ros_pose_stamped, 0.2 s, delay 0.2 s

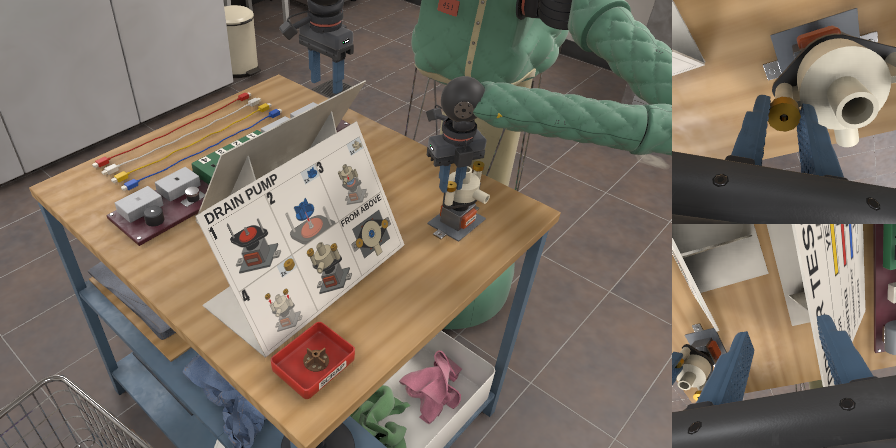R 734 -38 331, 0 0 -100, -18 -98 0, 55. L 665 241 138, 0 0 -100, -78 63 0, 24. Base. Camera 1681 646 948, -62 -43 -65, -57 82 0
right_pose: {position: {x: 0.7339, y: -0.0384, z: 0.3309}, orientation: {x: 0.996, y: -0.088, z: -0.002, w: 0.000}}
right_gripper: {position: 0.0548}
left_pose: {position: {x: 0.6650, y: 0.2415, z: 0.1381}, orientation: {x: 0.431, y: -0.902, z: -0.001, w: 0.001}}
left_gripper: {position: 0.0243}
base: {forward: 0.0000, left: 0.0000, turn_left: 0.000}

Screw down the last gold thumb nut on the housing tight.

right_pose: {position: {x: 0.7344, y: -0.0385, z: 0.3311}, orientation: {x: 0.996, y: -0.088, z: -0.002, w: 0.000}}
left_pose: {position: {x: 0.6656, y: 0.2415, z: 0.1374}, orientation: {x: 0.098, y: -0.995, z: -0.001, w: 0.002}}
left_gripper: {position: 0.0145}
base: {forward: -0.0001, left: 0.0000, turn_left: 0.000}
